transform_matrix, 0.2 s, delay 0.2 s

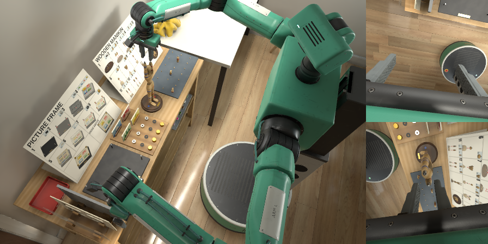R 654 -19 361, 1 0 -100, 100 -6 1, 27. L 436 565 365, 0 0 -100, 0 -100 0, 110. Base. Camera 245 717 1252, 15 -48 -86, -93 -36 4
right matrix: 0.058 0.998 0.006 0.654 0.998 -0.058 0.003 -0.019 0.003 0.005 -1.000 0.361; gripper: 0.027
left matrix: 1.000 0.000 -0.002 0.436 0.000 -1.000 -0.003 0.565 -0.002 0.003 -1.000 0.365; gripper: 0.110
base: 0.000 0.000 0.000

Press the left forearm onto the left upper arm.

right matrix: 0.058 0.998 0.003 0.649 0.998 -0.058 0.003 -0.103 0.003 0.003 -1.000 0.312
left matrix: 1.000 0.000 -0.001 0.436 0.000 -1.000 -0.001 0.564 -0.001 0.001 -1.000 0.366
base: 0.000 0.000 0.001
